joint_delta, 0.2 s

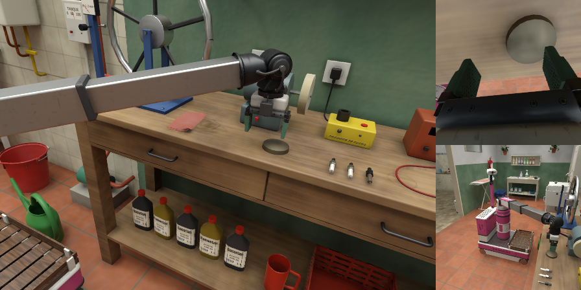R joints 50 100 284 333 -1 -99 -55, 669 -883 55, 0 -3 -100, 7 -100 3, 94. Camera -45 -1042 379, 81 35 -48, 43 -90 7

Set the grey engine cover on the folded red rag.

R508495511511508494496500
